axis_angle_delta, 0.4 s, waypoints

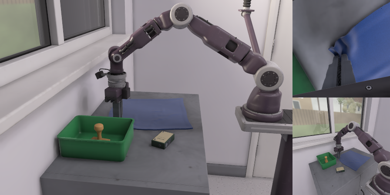R 613 -15 16, 0 0 -100, -17 -98 -1, 4. Camera 376 897 455, 13 -93 -34, -99 -14 0

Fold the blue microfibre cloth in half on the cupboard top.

position: 0.3 -3.4 6.3; rotation: -0.14 -0.11 0.98 6.6; gripper: 0.0
